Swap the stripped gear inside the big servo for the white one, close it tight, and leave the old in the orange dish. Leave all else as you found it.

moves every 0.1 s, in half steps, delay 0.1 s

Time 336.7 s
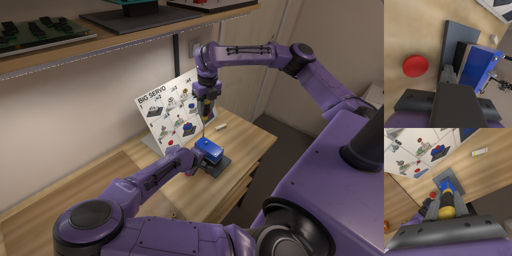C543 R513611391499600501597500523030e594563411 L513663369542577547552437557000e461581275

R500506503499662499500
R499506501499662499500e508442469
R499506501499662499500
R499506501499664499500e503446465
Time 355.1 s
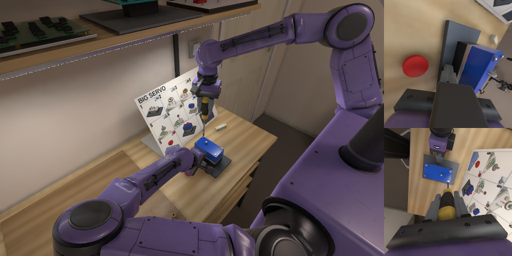C543 R513609391500600500400500510030e593532379 L513663369542577547552437557000e461581275

R499500501500340500500
R499500501500340500500
R499500501500340500500e512542572
R499500501500340500500
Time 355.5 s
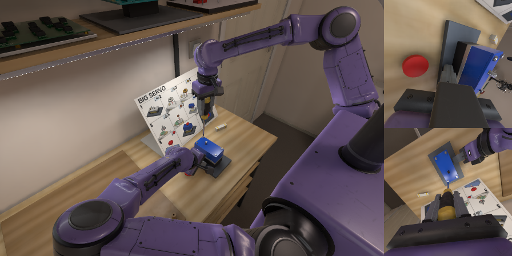C543 R513609391500600500427500431030e595537390 L513663369542577547552437557000e461581275

R499500501499340499500
R499500501499340499500e503554561
R499500501499340499500
R499500501499340501500
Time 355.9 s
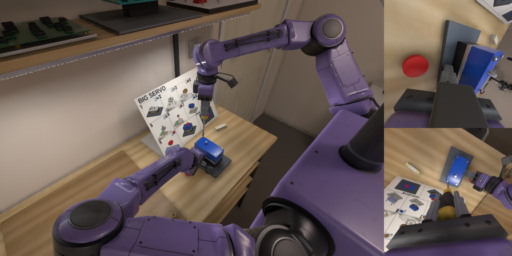C543 R513609391500600500504500400030e596545400 L513663369542577547552437557000e461581275

R499500501499340501500e500558547
R499502501499340501500
R499502501500340500500e495562540
R499500501500340500500
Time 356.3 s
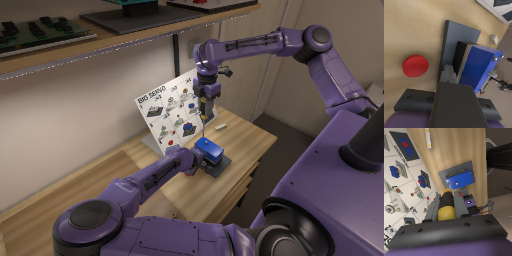C543 R513609391500600499578500438030e595554406 L513663369542577547552437557000e461581275

R499500501500340500500e491562533
R499500501500340500500
R499500501500340500500e489564526
R500502503500338500500
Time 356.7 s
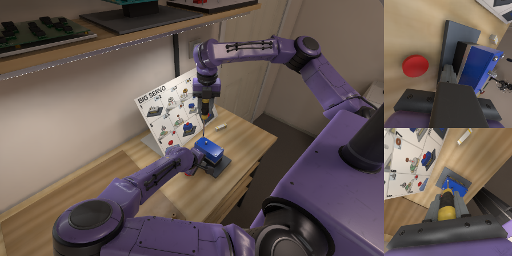C543 R513609391500600500598500518030e594563411 L513663369542577547552437557000e461581275

R499502501499338501500
R499502501499338501500e485568516
R500500500499340501500
R500500500500340500500
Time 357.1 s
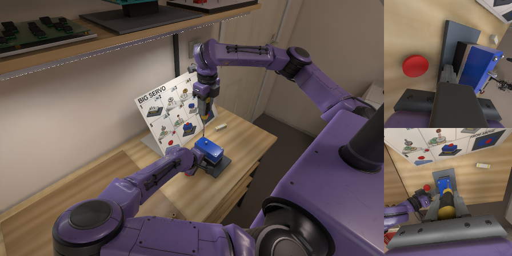C543 R513609391500600500550500587030e591573414 L513663369542577547552437557000e461581275

R499500501500340500500e480564503
R499502501500340500500
R499502501500340500500e482552499
R499502501500348500500
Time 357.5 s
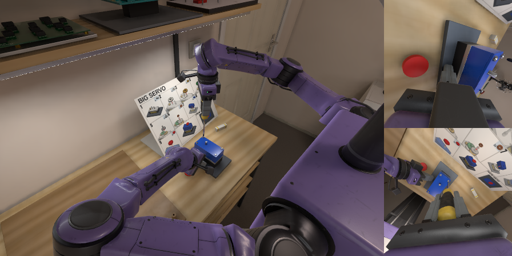C543 R513609391500600500467500595030e589582414 L513663369542577547552437557000e461581275

R499500501500386500500
hold
R499500501
hold
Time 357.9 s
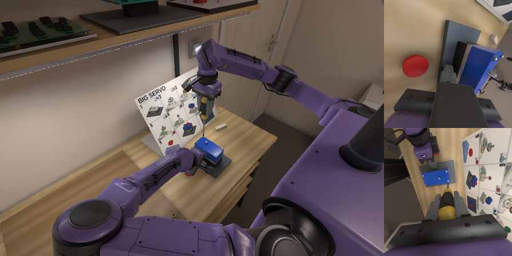C543 R513609391500600500421500561030e587586414 L513663369542577547552437557000e461581275

R500500500500496500500
hold
hold
R499512501
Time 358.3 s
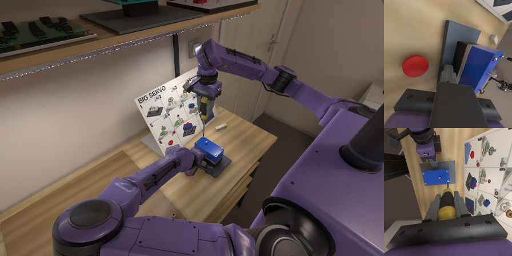C543 R513609391500600500419500559030e587586414 L513663369542577547552437557000e461581275

R499522501500508500500
R500522503500548500500
R500514503500594500500
R500508503500632500500e516452504
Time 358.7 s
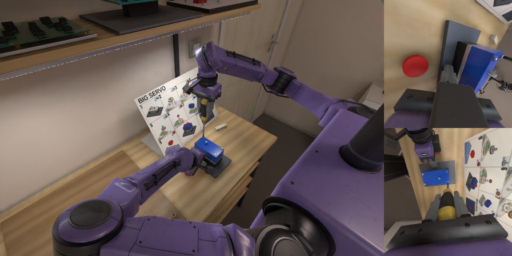C543 R513611391500600500426500567030e588586414 L513663369542577547552437557000e461581275

R499506504499652499500e516446501
R499506504499658499500
R499506504499660499500
R500506503499662499500e515438493
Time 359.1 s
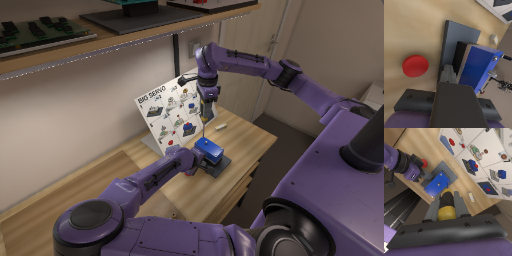C543 R513611391499600500495500600030e591577415 L513663369542577547552437557000e461581275

R500506503499662499500
R500506503499662499500e512442487
R500506503499662499500
R500506503499662499500e509442481
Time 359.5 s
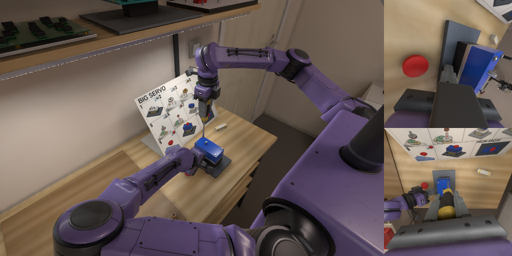C543 R513611391499600500572500570030e594567413 L513663369542577547552437557000e461581275

R499506501499662499500
R499506501499662499500
R499506501499662499500e506440470
R499506501499662499500
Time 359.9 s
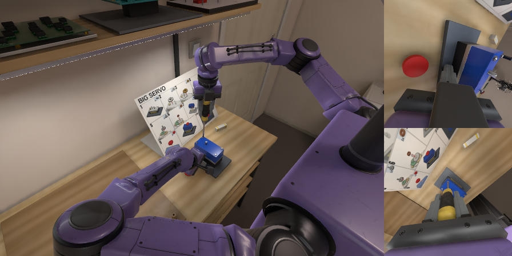C543 R513612391499600501600501491030e595558409 L513663369542577547552437557000e461581275

R499506501499662499500e503446465
R499506501499662499500
R500506500499662499500e502446458
R500506500500662500500
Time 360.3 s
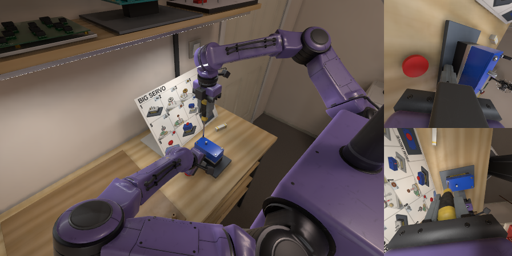C543 R513612391500600500559500419030e596549403 L513663369542577547552437557000e461581275

R500506500500662500500
R499506501500662500500e496450444
R499506501499662499500
R499506501499662499500
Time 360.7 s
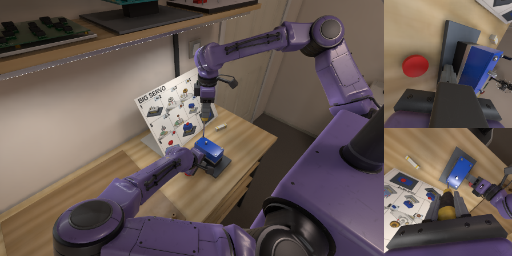C543 R513612391500600500477500403030e596541395 L513663369542577547552437557000e461581275

R499506501500662500500e487458432
R499506501501662499500
R499506501501662499500
R497506503501662499500e480472425
